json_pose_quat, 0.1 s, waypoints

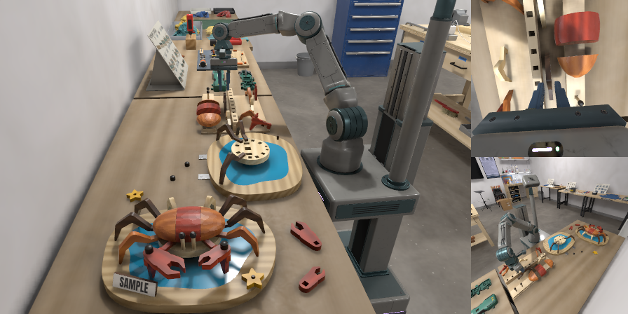R 443 -388 95, 1 21 -98, 100 -6 0, 20. Base. Camera 594 1050 593, -12 -86 -50, -99 14 0
{"arm": {"position": [0.443, -0.388, 0.095], "rotation": [0.074, -0.723, -0.682, -0.078], "gripper": 0.020}, "base": [0.000, 0.000, 0.000]}

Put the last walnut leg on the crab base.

{"arm": {"position": [0.443, -0.383, 0.082], "rotation": [0.073, -0.725, -0.681, -0.080]}, "base": [0.001, 0.000, 0.000]}
